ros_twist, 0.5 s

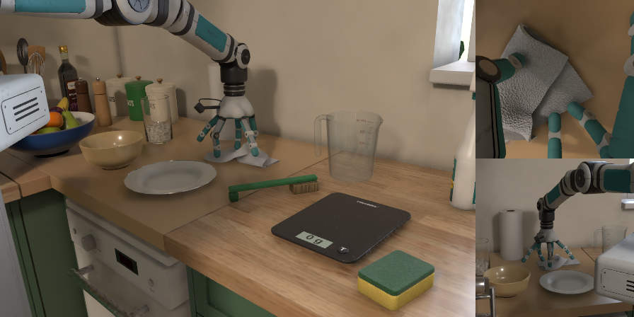R 669 -388 19, -4 3 -100, 69 -72 -5, 65, tips 0 -69 147, 112 -36 129, 15 21 147, -15 21 147, -111 -36 130. Camera -507 -408 390, 95 1 -32, -1 -100 -5

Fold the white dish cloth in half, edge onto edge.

twist: {linear: {x: -0.007, y: 0.011, z: 0.041}, angular: {x: 0.00, y: 0.00, z: -0.11}}
gripper: {position: 0.066}
thumb: {thumb_x: 0.000, thumb_y: 0.000, thumb_z: 0.000}
index: {index_x: 0.000, index_y: 0.000, index_z: 0.000}
middle: {middle_x: 0.000, middle_y: 0.000, middle_z: 0.000}
ring: {ring_x: 0.000, ring_y: 0.000, ring_z: 0.000}
little: {little_x: 0.000, little_y: 0.000, little_z: 0.000}
